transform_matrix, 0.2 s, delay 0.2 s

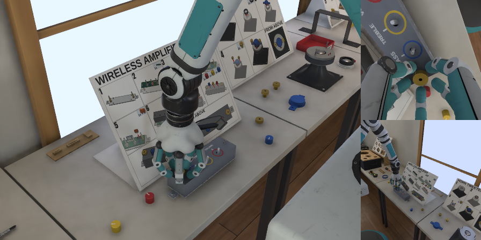R 483 47 866, 1 0 -100, -10 99 0, 35, tips 0 -25 147, 24 -8 147, 15 21 147, -15 20 146, -24 -8 147. Base. Camera 14 549 1505, 55 -60 -58, -73 -68 0
matrix: -0.995 -0.101 0.006 0.483 -0.101 0.995 -0.004 0.047 -0.005 -0.005 -1.000 0.866; gripper: 0.035; thumb: 0.000 -0.025 0.147; index: 0.024 -0.008 0.147; middle: 0.015 0.021 0.147; ring: -0.015 0.020 0.146; little: -0.024 -0.008 0.147
base: 0.000 0.000 0.000

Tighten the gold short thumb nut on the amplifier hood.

matrix: -0.596 -0.803 0.004 0.483 -0.803 0.596 -0.001 0.046 -0.002 -0.004 -1.000 0.866; ring: -0.015 0.021 0.147
